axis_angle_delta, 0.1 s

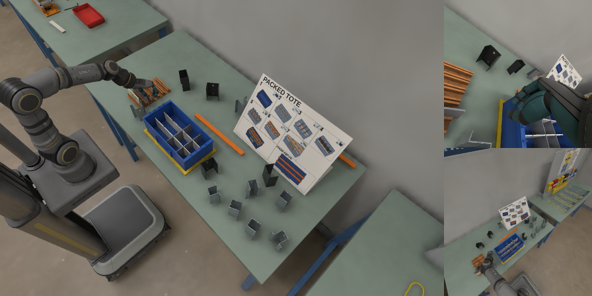R 472 25 138, 7 -1 -100, 85 -52 6, 12, tips 13 27 104, 18 51 105, 3 52 105. Base. Camera 135 -785 1031, 36 38 -85, 73 -68 0

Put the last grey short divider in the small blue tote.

position: 0.2 3.8 0.1; rotation: -0.04 0.14 0.99 8.6; gripper: 1.2; thumb: 0.0 0.0 0.0; index: 0.0 0.0 0.0; middle: 0.0 -0.1 0.0
base: 0.0 0.0 0.0
